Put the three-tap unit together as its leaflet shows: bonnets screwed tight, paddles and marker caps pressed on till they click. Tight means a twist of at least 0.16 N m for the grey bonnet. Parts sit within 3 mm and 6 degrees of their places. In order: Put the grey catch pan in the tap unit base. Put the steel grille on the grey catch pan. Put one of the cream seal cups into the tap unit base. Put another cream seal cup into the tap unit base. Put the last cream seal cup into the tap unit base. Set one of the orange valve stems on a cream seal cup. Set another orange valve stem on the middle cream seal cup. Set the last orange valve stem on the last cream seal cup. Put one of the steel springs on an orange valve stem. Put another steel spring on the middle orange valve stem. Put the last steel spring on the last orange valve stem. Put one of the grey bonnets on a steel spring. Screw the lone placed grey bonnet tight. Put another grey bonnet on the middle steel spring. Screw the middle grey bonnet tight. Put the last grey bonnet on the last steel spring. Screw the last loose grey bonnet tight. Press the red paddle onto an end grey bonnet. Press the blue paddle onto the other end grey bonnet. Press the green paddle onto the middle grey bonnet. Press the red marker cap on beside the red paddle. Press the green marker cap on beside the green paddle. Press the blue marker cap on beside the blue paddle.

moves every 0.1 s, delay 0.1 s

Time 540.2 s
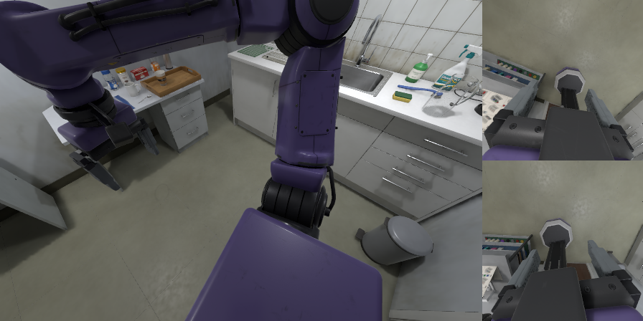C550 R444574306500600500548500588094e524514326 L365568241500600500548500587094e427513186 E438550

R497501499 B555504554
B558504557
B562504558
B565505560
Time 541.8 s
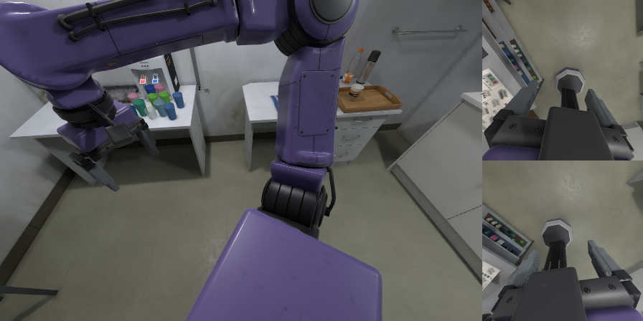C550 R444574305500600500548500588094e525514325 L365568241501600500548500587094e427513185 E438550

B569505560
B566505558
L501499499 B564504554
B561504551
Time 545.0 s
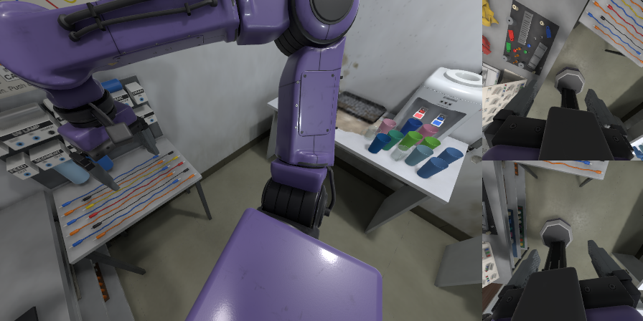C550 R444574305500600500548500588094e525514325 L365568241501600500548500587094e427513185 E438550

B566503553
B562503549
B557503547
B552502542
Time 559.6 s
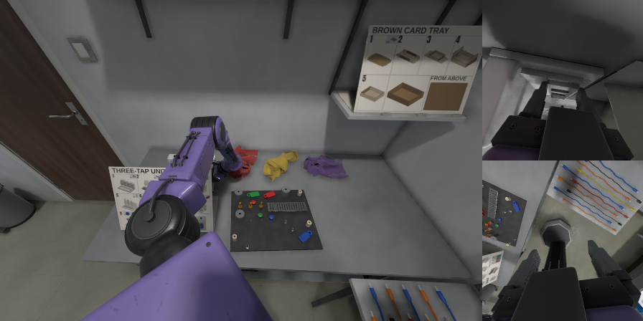C546 R593576246500600500559499419094e576516164 L453686396429570504494499400057e477576353 E553545

L499501501500500500515
L499501501500500500513
hold
hold
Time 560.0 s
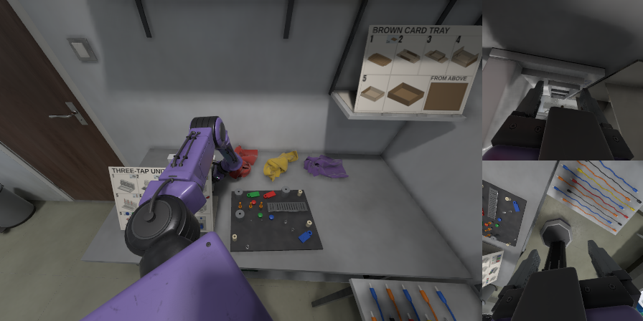C546 R593576246500600499559499419094e576516163 L453686396429570504494499400070e477576352 E553545

L501499500
L508492500
L516484499
L524478499
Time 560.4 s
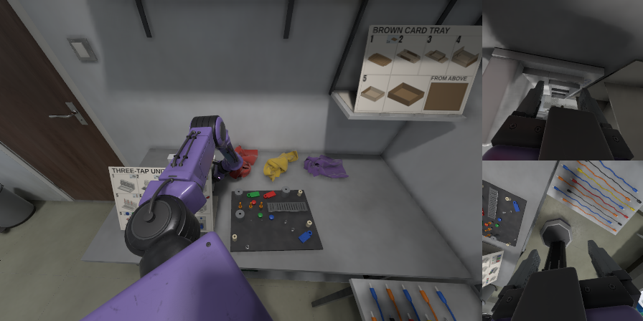C546 R593576246500600499559499419094e577516163 L455685396429570504494500400070e477576352 E553545

L529476499500500499500
L538476507500499494500e500484499
L546478515499498488494
L559485516499498482500
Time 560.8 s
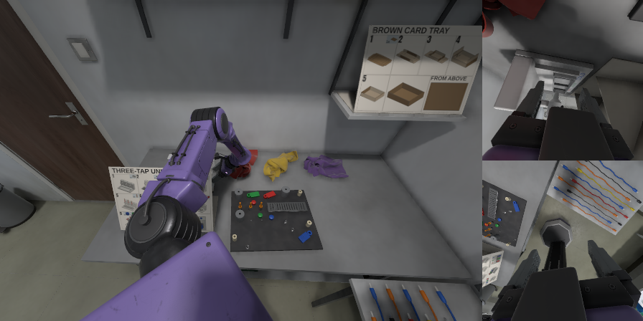C546 R593576246500600499559499419094e576516164 L466677397432573504494500400070e479569352 E553545

L570493509499498479500
L579498498500498478500
L581500489500499480500
L580501481500499482500e514498497
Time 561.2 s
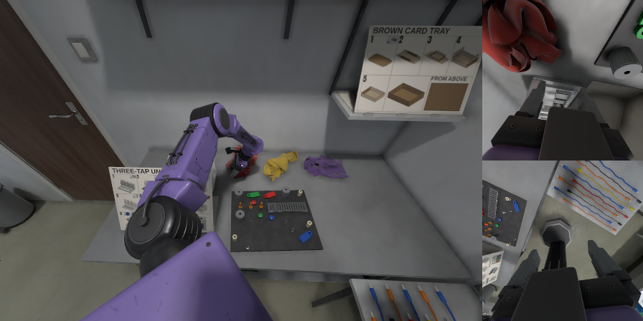C546 R593576246500600499559499419094e577516163 L491674399452588501497500400064e480567351 E553545

L576502476499499483500
L573503471499498484500
L572505467500499485500
L572505461500499487500
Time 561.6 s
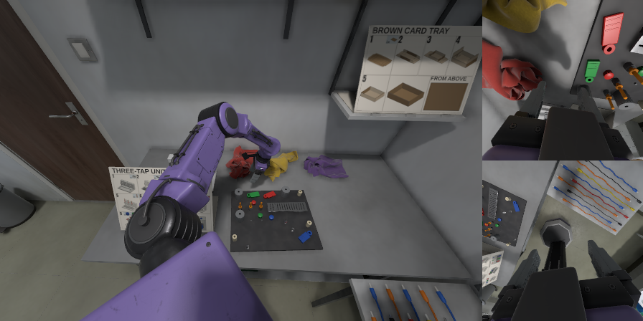C546 R593576246500600499559499419094e577516163 L519675390471596500498500400064e486566350 E553545

L572505456500499488500e525498490
L569505453500499488500e526500490
L566505453500499488500e526501489
L564506453500499489500e528503487
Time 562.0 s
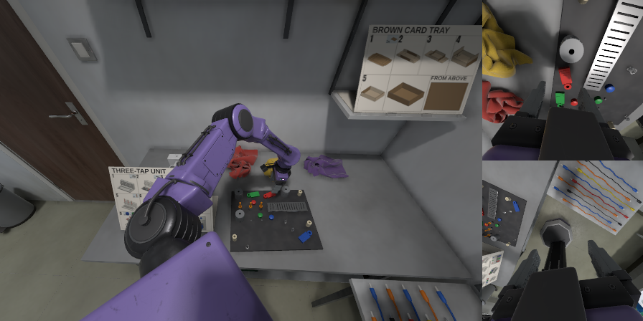C546 R593576246500600499559499419094e576515164 L544676375486599500499500400064e495565347 E553545

L561507455500499490500
L552509461500499492500
L539509470500500493500
L522507482
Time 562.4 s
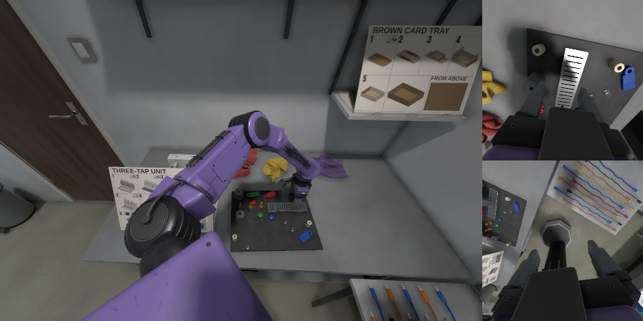C546 R593576246500600499559499419094e576516164 L566680358498600500500500400064e508568340 E553545

L509503493
hold
hold
hold
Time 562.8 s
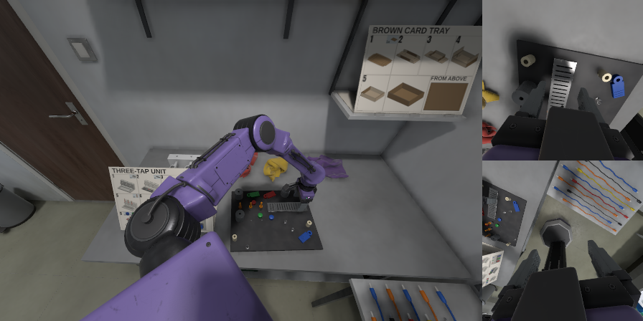C546 R593576246500600499559499419094e577516163 L569680356499600500500500400064e510569339 E553545

L500511502
L500522503
L500527502
L500524501
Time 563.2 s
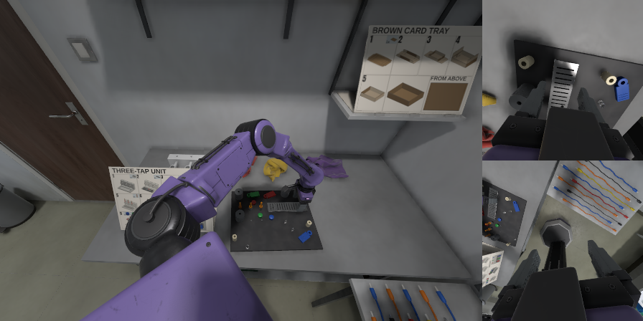C546 R593576246500600500559499419094e576516164 L569685357499600500500500400064e510572339 E553545

L500517500
L500510500
hold
L500501500
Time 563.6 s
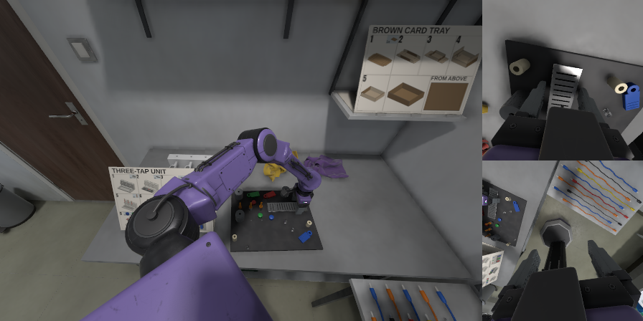C546 R593576246500600499559499419094e576516163 L569691357499600500500500400064e512577338 E553545

hold
L500500500500500500476
L500500500
hold
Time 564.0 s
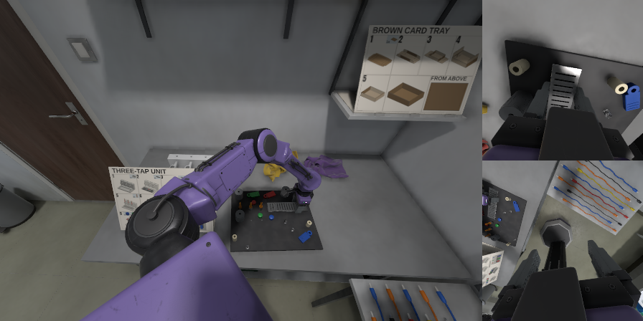C546 R593576246500600499559499419094e576516163 L569691357500600500500500400048e512578338 E553545

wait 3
L500486500
L499472503
L492457513500501500500e482469511
L480453524500502500500
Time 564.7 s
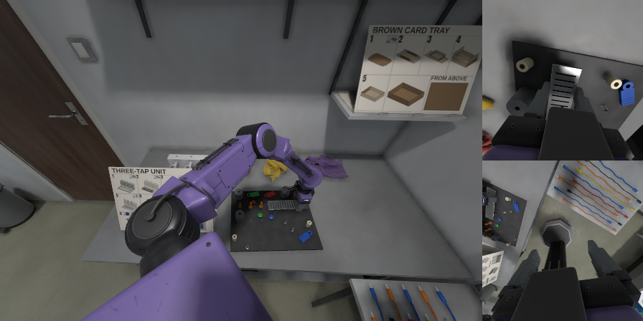C546 R593576246500600499559499419094e576516163 L568685358500600500500500400048e511574338 E553545

L464457534
L450465538499502501500
L440476537499502501500
L434483533500502501500e443484516
